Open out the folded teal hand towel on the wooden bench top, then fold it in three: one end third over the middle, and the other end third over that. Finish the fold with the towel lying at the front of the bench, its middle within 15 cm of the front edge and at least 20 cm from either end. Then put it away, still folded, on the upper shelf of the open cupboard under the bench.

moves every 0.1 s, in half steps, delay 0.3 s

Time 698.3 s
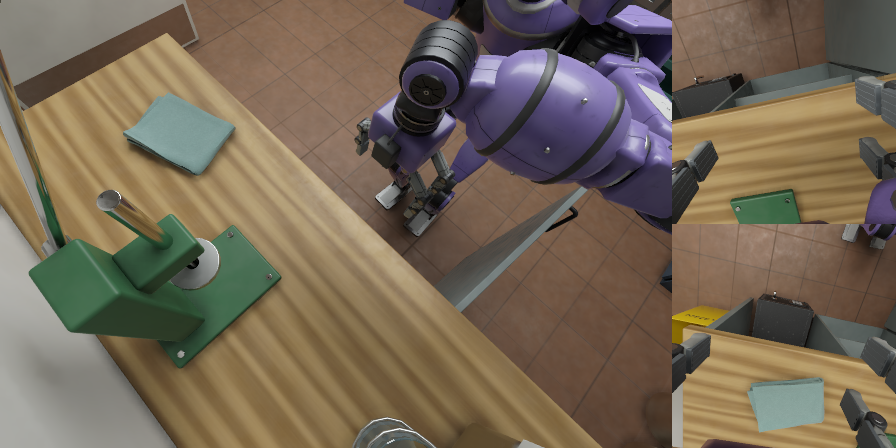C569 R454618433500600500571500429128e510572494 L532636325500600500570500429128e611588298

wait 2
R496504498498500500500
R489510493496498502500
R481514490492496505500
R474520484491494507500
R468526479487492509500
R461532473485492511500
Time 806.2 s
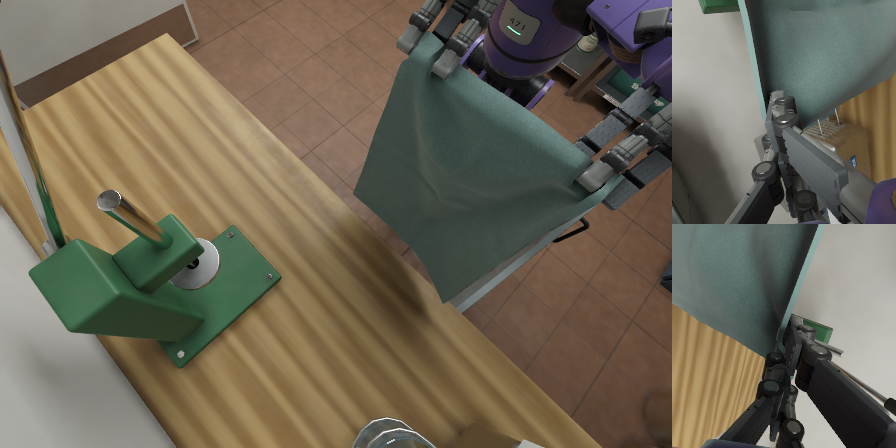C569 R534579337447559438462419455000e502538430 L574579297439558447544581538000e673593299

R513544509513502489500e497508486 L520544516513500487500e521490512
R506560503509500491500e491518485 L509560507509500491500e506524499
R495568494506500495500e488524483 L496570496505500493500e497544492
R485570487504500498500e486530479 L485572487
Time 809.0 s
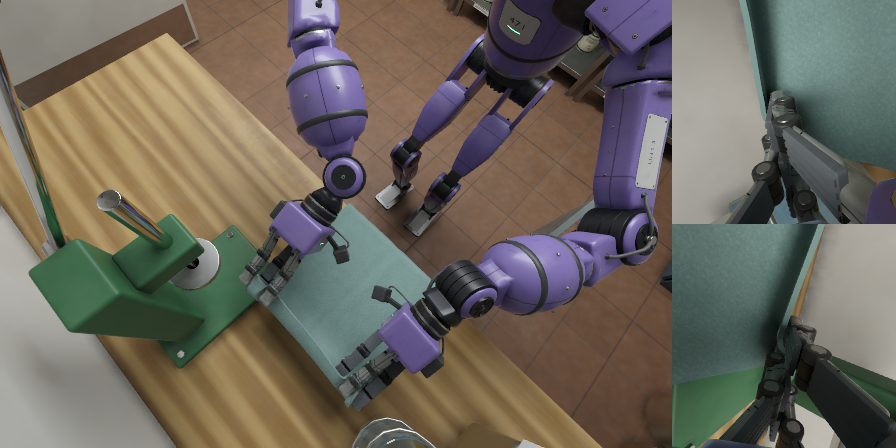C569 R475660278441545433470411466000e497597396 L515660237433545442534589530000e636642303

R478512482 L482510478496498504500
R487508489498500502500 L491506485
R491500495 L495502492
hold
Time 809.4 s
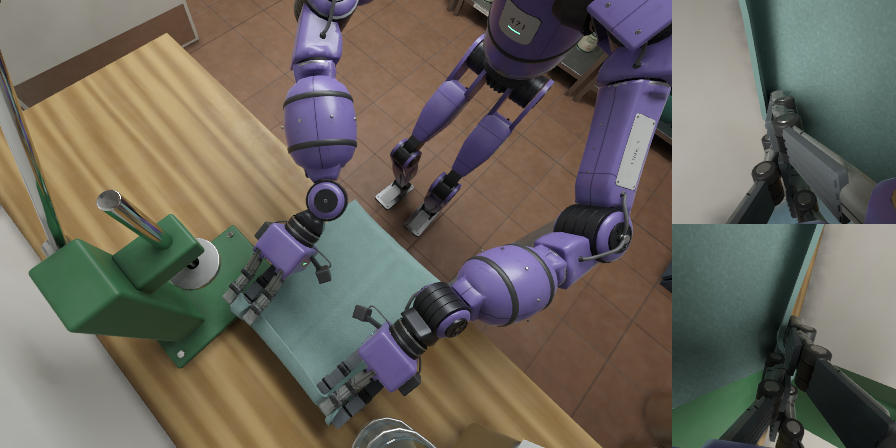C569 R468666271440542432473409469000e502605391 L508666231431542441531591527000e627644304

hold
hold
hold
R503494506 L504494504
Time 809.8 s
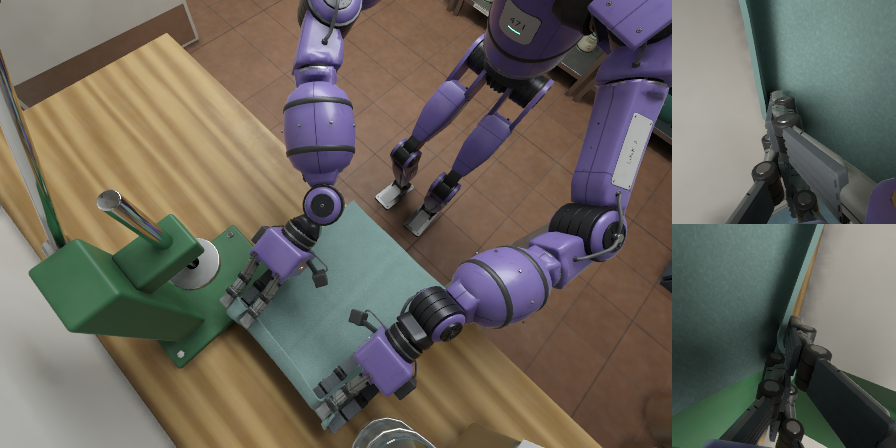C569 R467666270440541432473409469000e503607390 L507667230431541440531591527000e625644305

R509488511502500498500 L511486509502500498500
R518480518504500496500e485468513 L522480518504500496500
R526476526505500493500e482458518 L528474525505500493500
R535474535507500493500 L537474535507500491500
R542476542509500493500 L542474542509500491500
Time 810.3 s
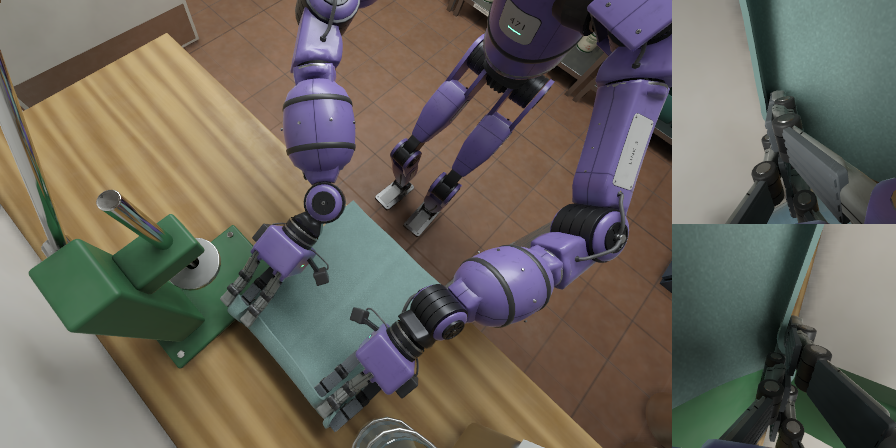C569 R468665271440541432473409469000e502606391 L508665231431541440531591527000e626644304

R544482546511500491500 L546480546509500491500
R547488548511500491500 L548490546509500489500
R547500548509500491500 L548502546507500491500
R546512546509500493500e491480515 L546512546507500491500
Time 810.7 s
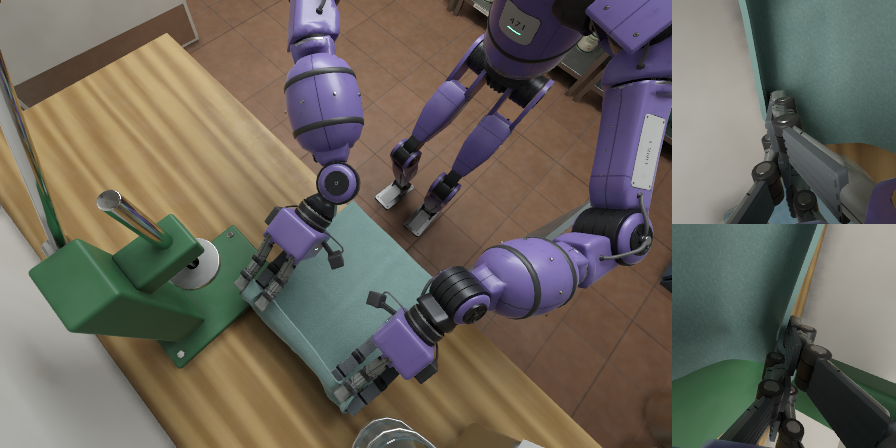C569 R475660278442547434469412465000e497597396 L515660238434548443536588531000e635641302

R544524544509502493500 L544522544507500491500
R544530542507502493500 L544528542507500493500
R540536540507500493500 L542536540507500493500
R535532535508500495500 L537534535505500493500
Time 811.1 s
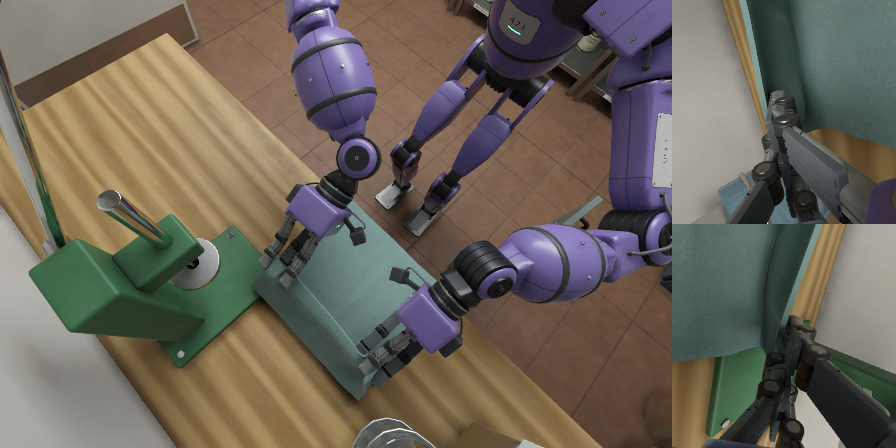C569 R486660290446556437463417458000e494591401 L527660249437556446542583536000e648639302

R529528529506500495500 L531532529505500493500
R524528524504500496500 L524528524506500495500
R516524519504500498500 L518524518504500496500
R513520513504500498500e503500494 L513520513
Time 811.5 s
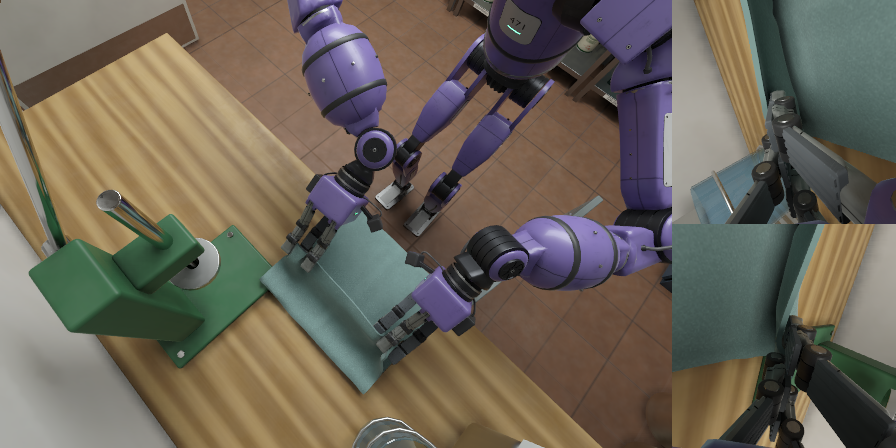C569 R494666297448561440460420455000e493593403 L534666257440560448546580540000e654640303

R509514507e502498498 L509514509502500498500
R507508505 L507508505
L504504502
R500502502502500500500
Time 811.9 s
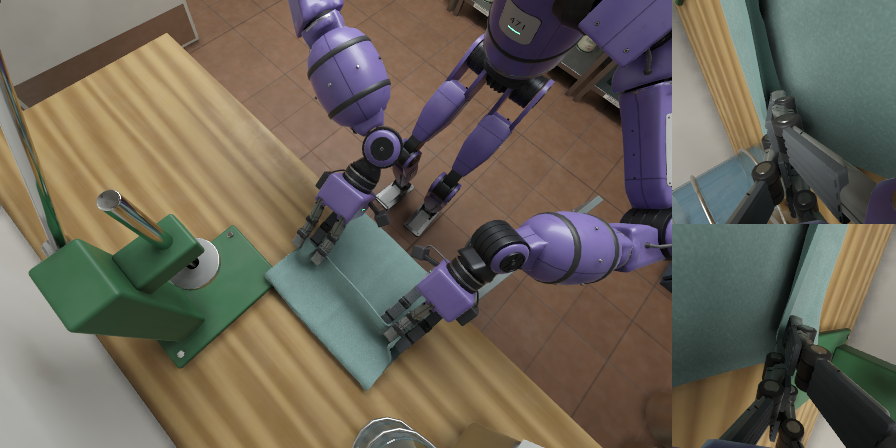C569 R498671302449563441458422453000e492594403 L539671261441563449548577541000e658642304

hold
L500500500
R500500500500500500540 L500500500500500500540
R500498500500500500540 L500498500500500500540
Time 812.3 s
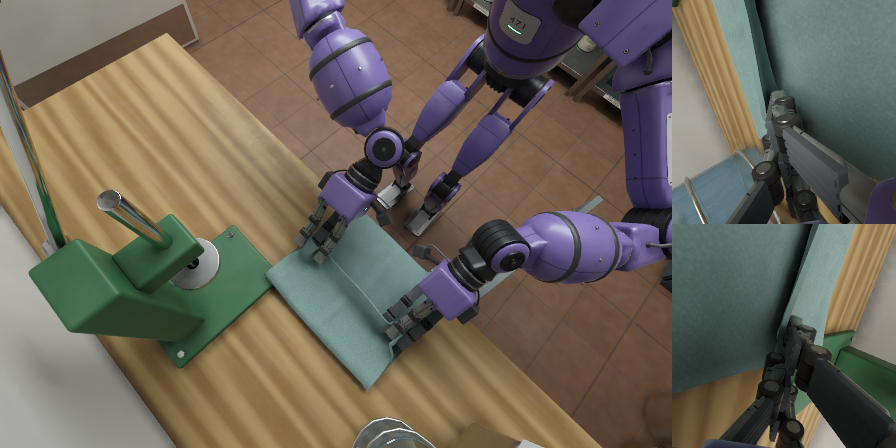C569 R499672302449564442458423452000e492595403 L540672262442564450548577542000e659642305

R500494500500500500540 L500494498500500500540
R498490500500500500540 L500488498500500500540
R500486500500500500540 L500486502500500500540
R509484507500500500527 L507484509500500500540
R517484514 L515484515502500500523
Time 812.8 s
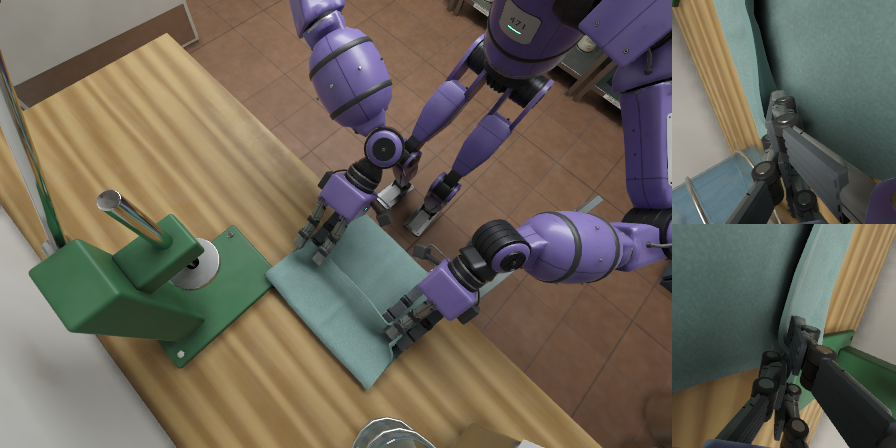C569 R499672302449564442458423452005e492594403 L539672262442564450548577542000e659641305

R530484525 L526486526
R541486534 L536488537500500498500
R550490546e498486504 L549492548
R557494553502500500500 L557494555
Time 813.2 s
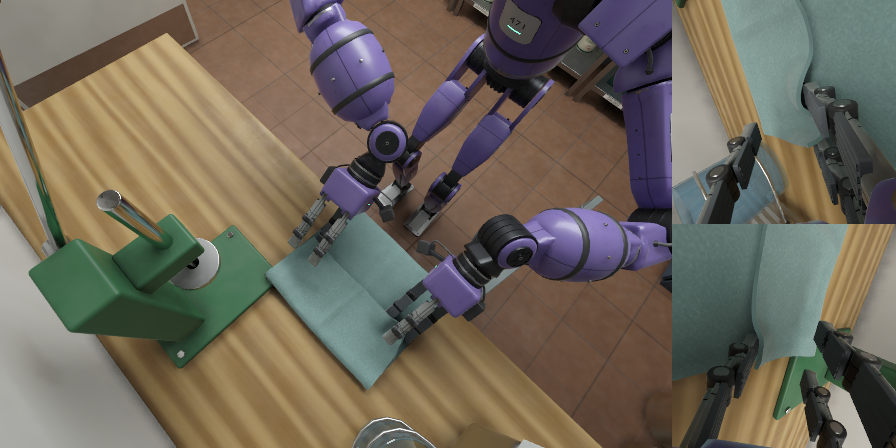C569 R501669304449564442458423452050e492592404 L541668263442564450548577542049e660639304

R566498560 L566498562
R570502564 L568500564
R568508562e507510487 L564506562
R561514555e510514481 L558514557
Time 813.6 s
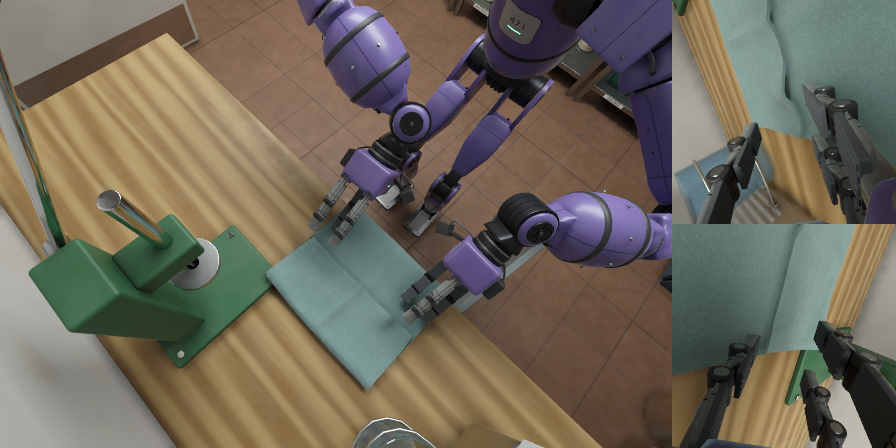C569 R513666315450564442458423452050e491590406 L553666275442564450549576542049e675636307

R548526546e510524481 L548526546
R535538535e508532483 L535536535
R522542520e509532485 L520540520
R511542509 L509542509
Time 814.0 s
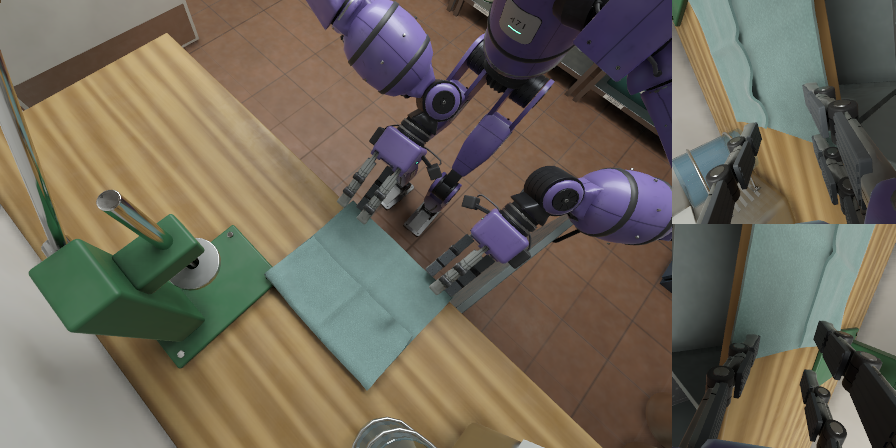C569 R527668328450564442458423452050e493594403 L567668288442564450549576542049e687633313

R504532502 L502534504
R500522500 L500522500
L500510500
hold
